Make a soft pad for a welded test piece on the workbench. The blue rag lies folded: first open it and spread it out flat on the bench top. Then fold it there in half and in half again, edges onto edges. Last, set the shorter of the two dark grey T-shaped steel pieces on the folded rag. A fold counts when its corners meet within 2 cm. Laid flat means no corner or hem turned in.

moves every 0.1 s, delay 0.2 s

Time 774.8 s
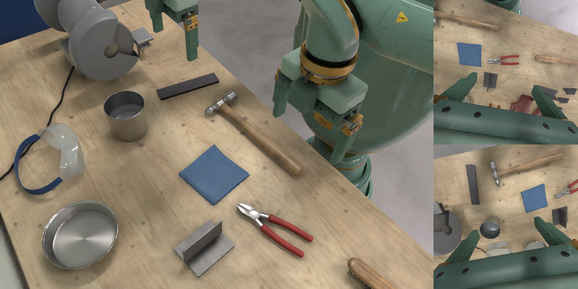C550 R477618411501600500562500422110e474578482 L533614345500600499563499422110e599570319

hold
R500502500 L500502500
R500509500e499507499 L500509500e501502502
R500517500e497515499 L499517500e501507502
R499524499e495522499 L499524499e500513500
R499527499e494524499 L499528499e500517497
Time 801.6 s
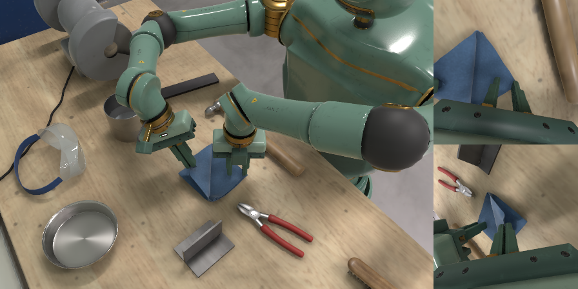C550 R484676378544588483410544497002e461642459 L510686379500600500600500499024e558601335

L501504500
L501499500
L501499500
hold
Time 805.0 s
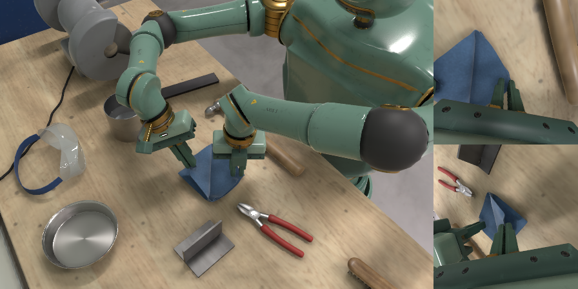C550 R484676378544588483410544497002e461642459 L510687379500600500600500499005e558601335

hold
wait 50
L501492500500500500509
L501484500500500501526
L501481501
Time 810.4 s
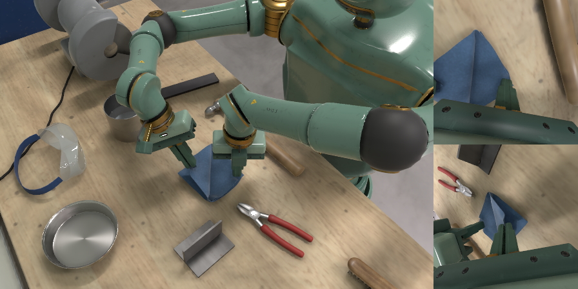C550 R484677378544588483410544497002e461642459 L510686379501600500600499499008e559601335

L501484501
L500490500
L500496500
hold
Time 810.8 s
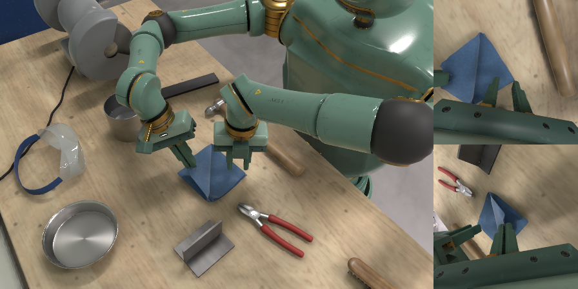C550 R484676378544588483410544497002e461642459 L510680379500600500600500499026e561597335

hold
L500506500500500499500
L499512500
L498515500500501499500
L499513500500501499500
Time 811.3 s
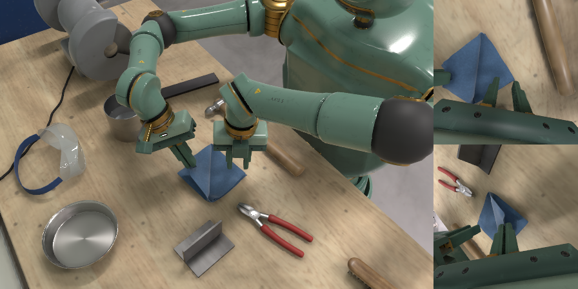C550 R484676378544588483410544497002e461642459 L510681379500600500600500499026e560599335

L500508500
hold
hold
hold
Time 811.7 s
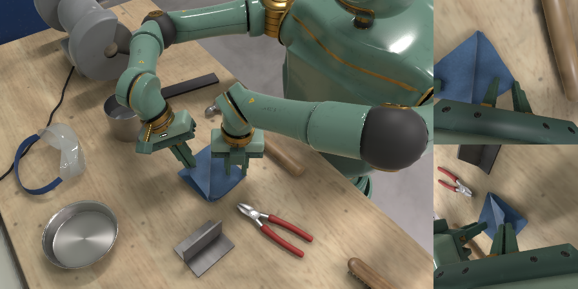C550 R484676378544588483410544497002e461642459 L509686378502600500600498498026e558601335

L500500500
L500502500
L500504501
L500504501
L501504500
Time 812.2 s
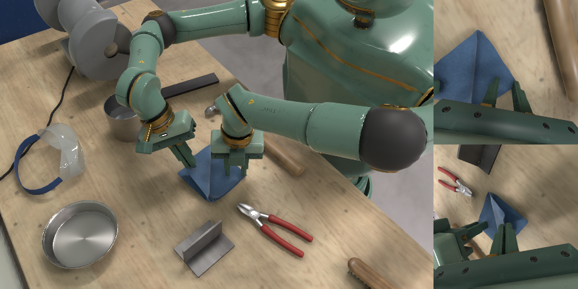C550 R484676378544588483410544497002e461642459 L509687378502600500600498498026e558602335

L501499500
hold
hold
hold
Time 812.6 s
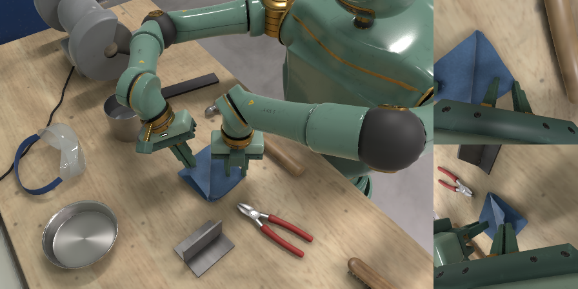C550 R484677378544588483410544497002e461642459 L509687378501600500600499498026e558602335

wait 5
L500501500
L500501500500500500490
hold
hold
hold
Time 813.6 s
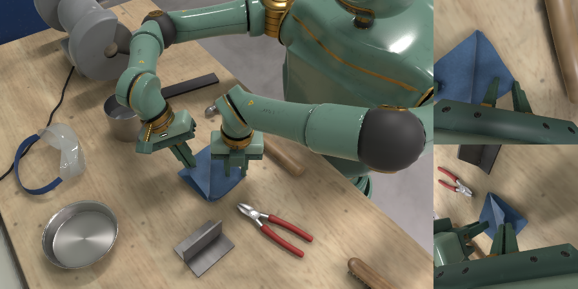C550 R484676378544588483410544497002e461642459 L509687378502600500600498498016e558602335

L501500500500500500493
hold
L500500501500500500495
hold
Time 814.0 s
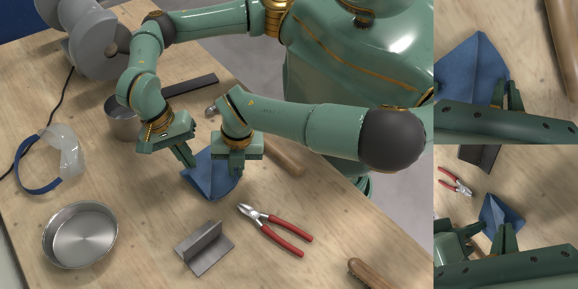C550 R484676378544588483410544497002e461642459 L509687378502600500600498498009e558602335

hold
hold
L501500500
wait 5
L500501500
hold
L501500500
hold
hold
hold
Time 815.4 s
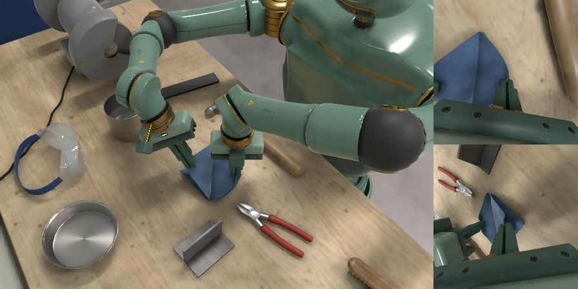C550 R484676378544588483410544497002e461642459 L509687378502600500600498498002e558602335

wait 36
R496493501502506502500 L497492497500500501500
R491486502504513504500 L493481493499501503500
R485476503506521506500 L489468487498501506500
R480469504507528507500 L486458483497502508500
R476464505507533508500 L484451480497502509500
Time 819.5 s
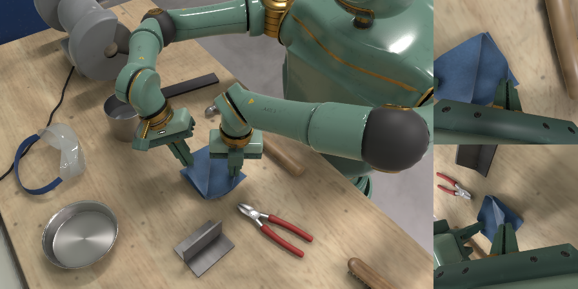C550 R482673379539590482409541510002e461638460 L507682376499600499600501498002e561598334

R475464505506535508500 L482449480497502509500
R474463504504536507500 L479450478497502509500
R471462503502537507500 L476451477496502509500
R468461502500537507500 L471455476496502509500
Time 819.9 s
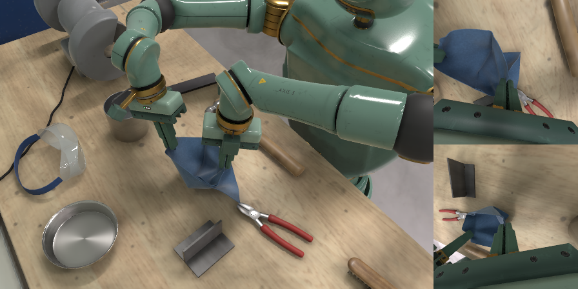C550 R471658381518596477421528555002e461628462 L500662368486599495599514495002e568591333

R466461501498536507500 L466458474496502509500
R464461499496535506500 L463460473497502509500
R463461499494534506500 L461461473496502509500
R465463499493532505500 L463464474496502509500
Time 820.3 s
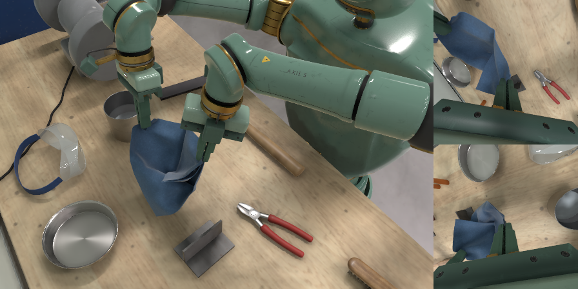C550 R458642381496596472458523588002e463617462 L487643357474596491596526491002e568590334

R469466500492529505500 L466467477496502508500
R477474499493522504500 L474475482497501506500
R484482499494515503500 L482483488498500505500
R492491500 L491491494
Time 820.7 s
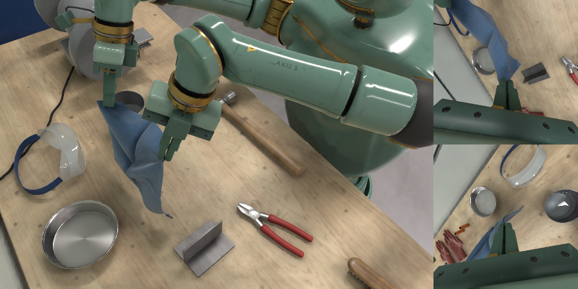C550 R444628381477592469497531595002e465611461 L472629347463592488593535487002e561592340

R498497500499502501500
hold
hold
hold
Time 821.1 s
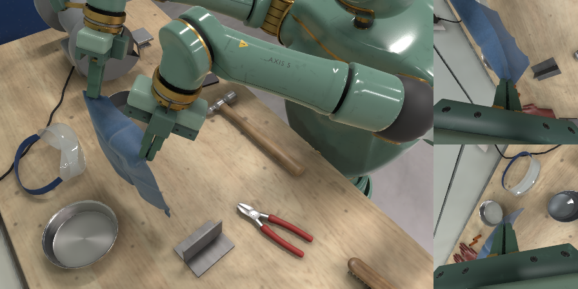C550 R440625380472591468505535594002e466610460 L469625344461591487592538486002e560593341

hold
hold
hold
R500499501
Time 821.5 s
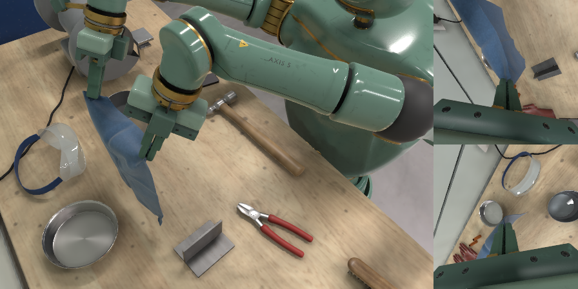C550 R440625380472591468505535594002e466610461 L469625344461591486592538486002e560593341

hold
hold
R501499500
hold
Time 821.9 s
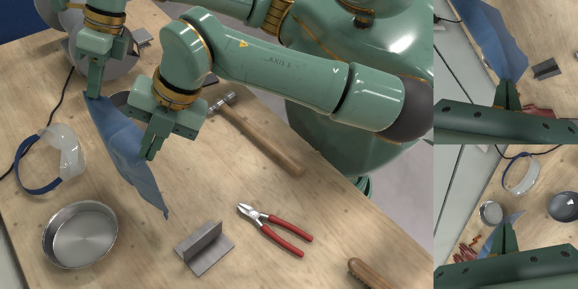C550 R440625380472591468505534594002e466610461 L469625344460591486592538486002e560593341

hold
hold
hold
hold
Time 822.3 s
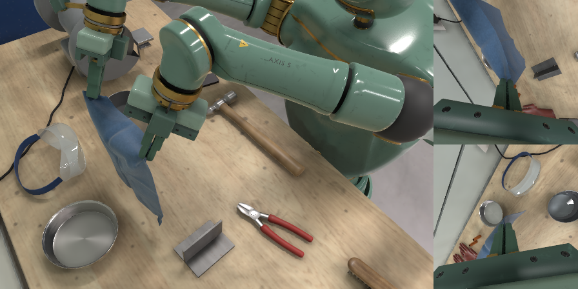C550 R440625380472591468505534594002e466610460 L469625344461591486592538486002e560593341

hold
hold
hold
hold
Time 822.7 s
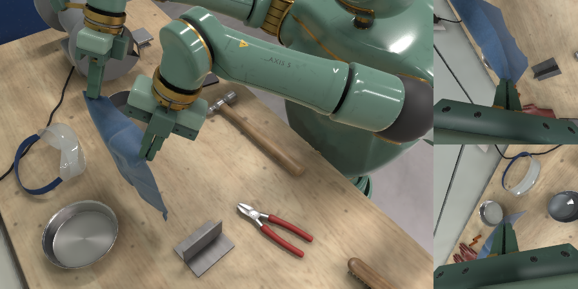C550 R440625380472591468505534594002e466610460 L469625344461591486592538486002e560593341

hold
hold
hold
hold
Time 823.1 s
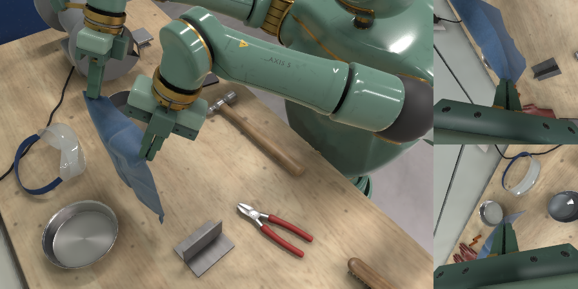C550 R440625380472591468505534594002e466610460 L469625344461591486592538486002e560593341

hold
hold
hold
hold
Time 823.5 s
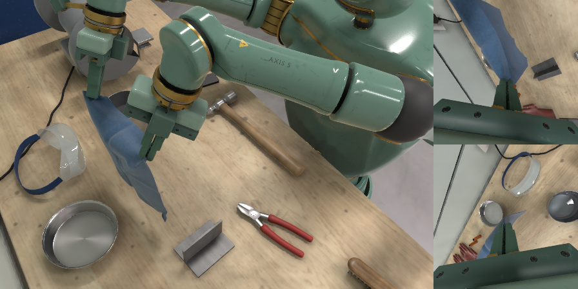C550 R440625380472591468505534594002e466610460 L469625344461591486592538486002e560593341

hold
R501509502501500499500 L502509500
R503519503501500498500 L504519501500501499500
R507529507502500497500 L508528505501501497500
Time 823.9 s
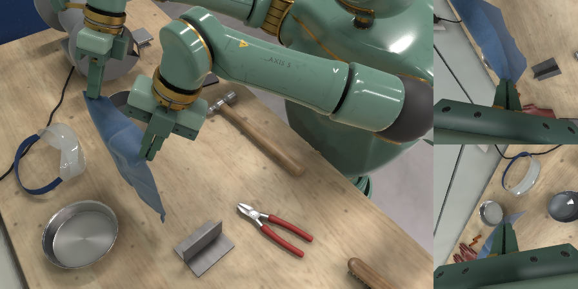C550 R440625380472591468505534594002e465611461 L469626344460591486592538486002e561593340

R512534511504500497500 L513532509502500496500
R519536516505500496500 L521535515502500495500
R525535520505500495500 L526536519502500494500e509499490
R528535522505500495500 L528535522502500494500
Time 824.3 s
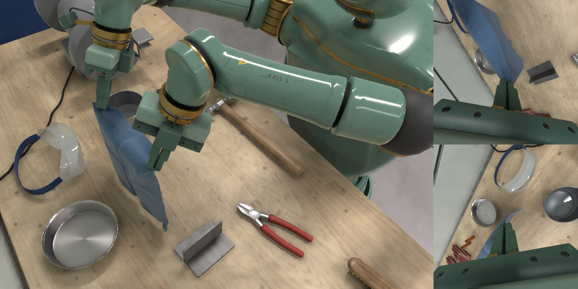C550 R444638384475593472507530595002e463618466 L473638347464593488593534486002e563595334

R529535523505500495500 L528535523502500493500
R529535522505500495500 L529535522502500493500
R528534522505500495500 L529535522503500493500
R527533522505500495500 L528533521503500493500
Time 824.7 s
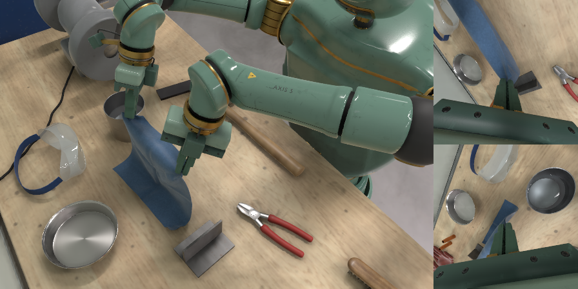C550 R455652393481596478508523597002e461625474 L484653356472596491596526487002e566595332

R527533521506500495500 L527532521502500493500
R527532521506500495500 L526532521502500493500
R527530521506500495500 L526531520502500493500
R526529520505500495500 L525530520502500493500
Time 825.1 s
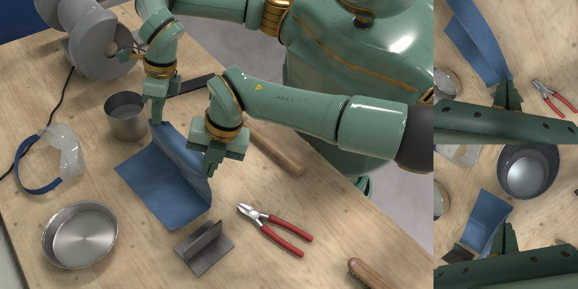C550 R466667402487598486510516598002e460632479 L495667365481598493598518488002e565597331

R525529519505500495500 L524528520503500493500
R521524517505500495500 L521523517503500493500
R518519514506500495500 L519517514503500493500
R515515511505500495500 L515513511502500494500
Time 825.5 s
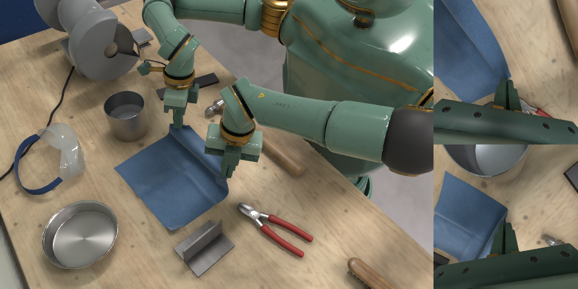C550 R477679410494600493510508599002e461638483 L505680373491600497599509488002e562599331

R512512509504500496514 L512510509502500495500
R507507506503500498508 L507506506501500496500
hold
L501499500
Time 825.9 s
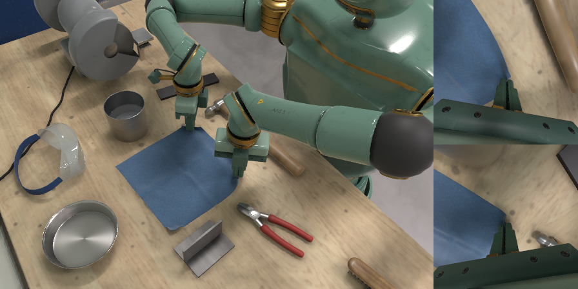C550 R482685414500600499511501599017e461641483 L511685377499600500599501489002e560601332

R501499501500500500504
R501499505
R501497508
R502489507
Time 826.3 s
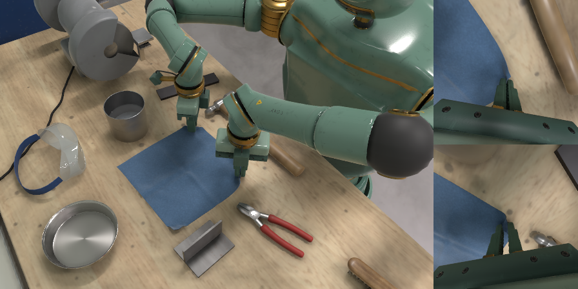C550 R483685415500600500511500599015e461641484 L511685377500600500599500489002e560601332

R503481503
R504479496
R506483490
R505491492
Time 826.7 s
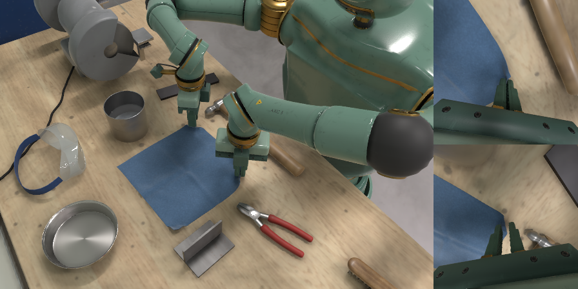C550 R483680417500600500511500599014e461638484 L511685378500600500599500489002e560601332

R502497497
hold
hold
hold
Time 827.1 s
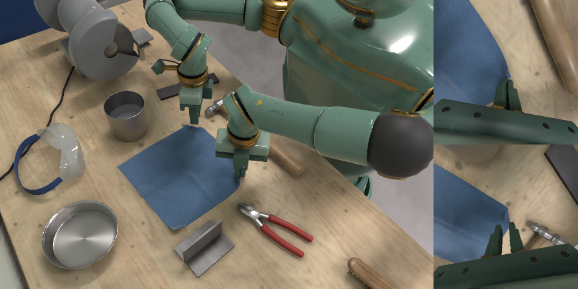C550 R485677414500600500511500599014e460636481 L511685377500600500599500489002e560601332

R504503495500500500494
R507508490500500500486
R509513487
R509516488
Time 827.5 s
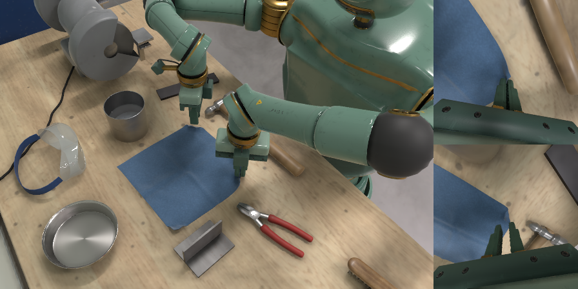C550 R485678413500600500511500599000e460637478 L511685378500600500599500489002e560601332

R506517493
R503515498
R501509500
hold
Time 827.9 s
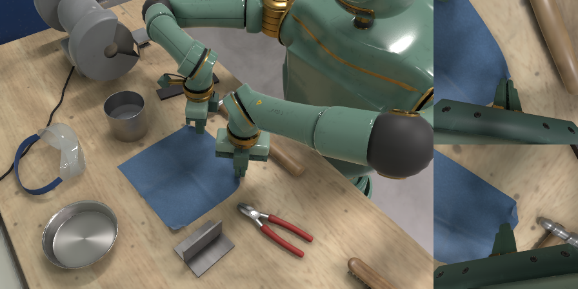C550 R488685409500600501511499599000e460642475 L511685377500600500599500489002e560601332

hold
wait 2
R500500500
R500501500
hold
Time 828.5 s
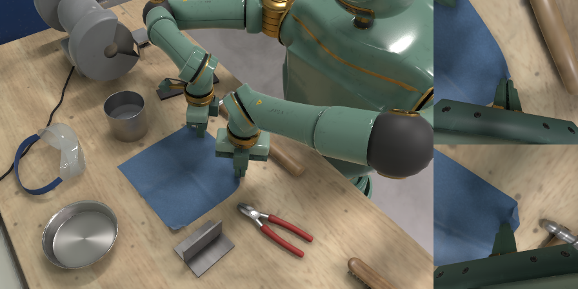C550 R488686409500600500511500599000e460642475 L511685378500600500599500489002e560601332

R501501501
hold
R500501503
R497500506
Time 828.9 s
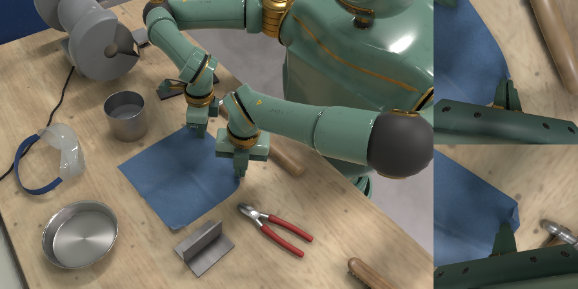C550 R488687409500600500511500599000e460642475 L511685377500600500599500489002e560601332

R495501510
R495501511
R495501512
R495501512
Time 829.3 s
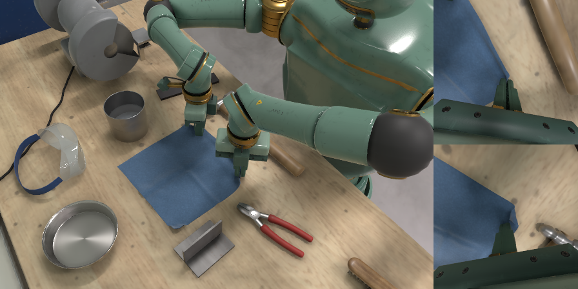C550 R486687412500600500511500599000e460642479 L511685378500600500599500489002e560601332

R495501512
R494501512
R494501512
R494501512
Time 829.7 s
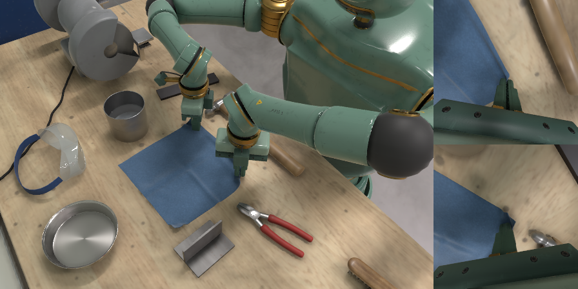C550 R484687417500600500511500599000e461642485 L511685378500600500599500489002e560601332

R495501512
R495501512
R496501510
R498501506
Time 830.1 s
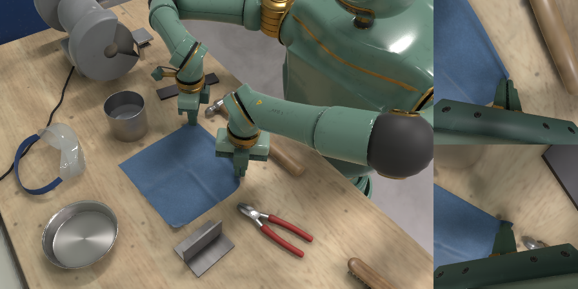C550 R482687421500600500511500599000e462642491 L511685378500600500599500489002e560601332

hold
hold
R500491500
R500482498500500500515
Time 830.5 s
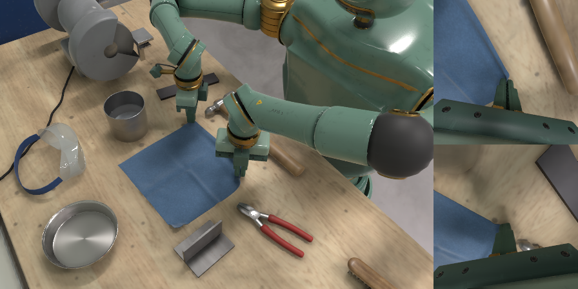C550 R481687423500600500511500599000e463641492 L511685378500600500599500489002e560601332

R500477490
R500477483500500500511
R499480480
R499485483
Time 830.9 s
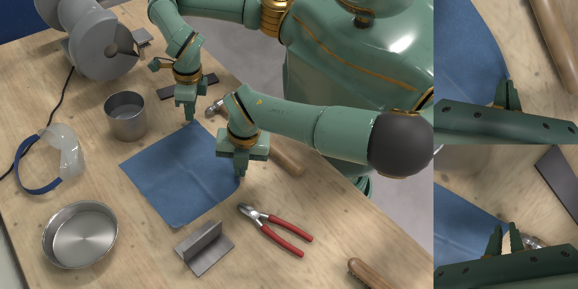C550 R481679419500600500511500599026e462638488 L511685378500600500599500489002e560601332

R500492490
hold
hold
hold
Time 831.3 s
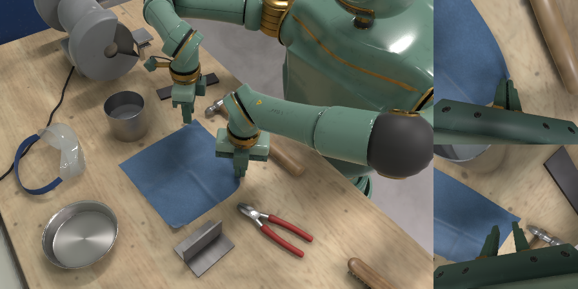C550 R481675414501600500511500599026e461635482 L511685378500600500599500489002e560601332

L500500500500500500507
hold
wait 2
L501499500500500500510
hold
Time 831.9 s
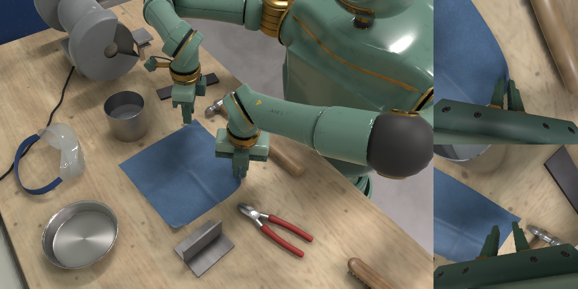C550 R481675414501600500511500599026e461635482 L511685377500600500599500489008e560601332

hold
hold
L501499501500500500507
hold
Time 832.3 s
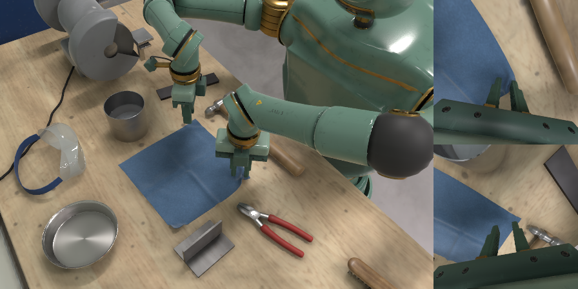C550 R481675414501600500511500599026e461635482 L511685377500600500599500489018e560601332

L502493500
L503483500
L502477500
L500477500
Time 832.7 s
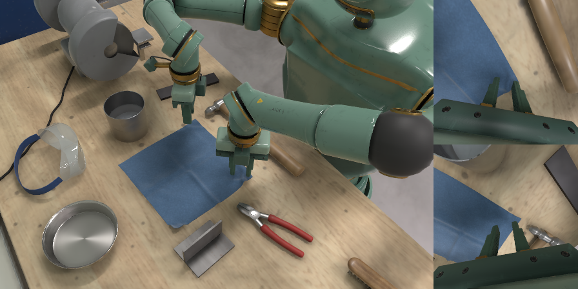C550 R481675414501600500511500599026e461635482 L512682377500600500599500489025e562599332

L498484501
L498492501
hold
hold
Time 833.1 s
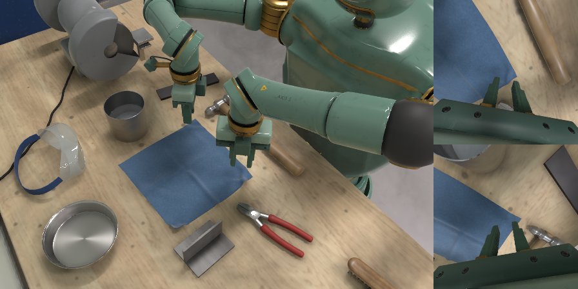C550 R481675414501600500511500599026e461635482 L511675378500600500599500489025e563596333

hold
R494496494500508500500 L494496495500508501500
R488491488500518500500 L487492489500518501500
R481487482500527500500 L479487483500527500500
R478485478500533500500 L474485480500533500500
